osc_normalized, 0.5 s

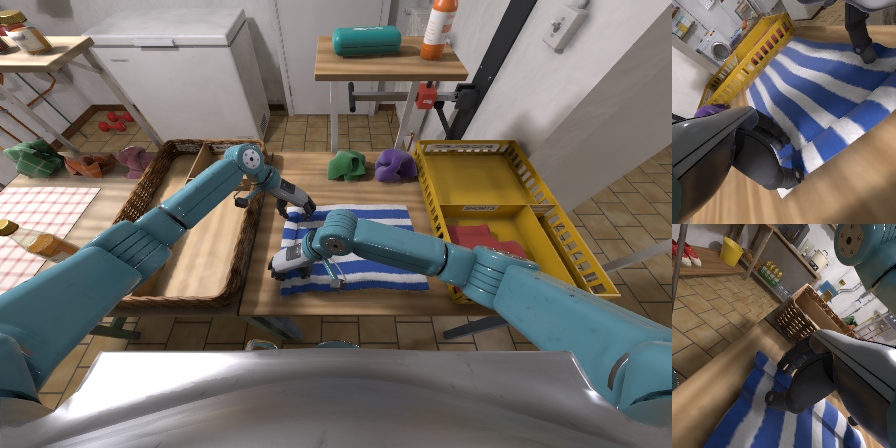R 325 110 29, -1 6 -100, -1 100 6, 37, tips 15 21 124, 21 73 125, 4 73 125. L 510 120 29, 1 8 -100, 0 100 8, 42, tips 15 -18 124, 21 -75 126, 4 -75 125. Base. Head 0 57. Camera 127 0 580, 54 0 -84, 0 -100 0

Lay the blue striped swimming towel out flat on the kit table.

[0.000, 0.001, -0.070, -0.181, -0.009, 0.000, 0.46, -0.001, 0.027, 0.000, 0.000, -0.027, 0.000, 0.000, -0.034, -0.002, 0.001, -0.002, -0.070, -0.154, 0.009, 0.000, 0.40, 0.001, -0.041, 0.000, 0.000, 0.037, -0.003, 0.000, 0.031, 0.000, 0.000, 0.000, 0.000, 0.000, 0.000]
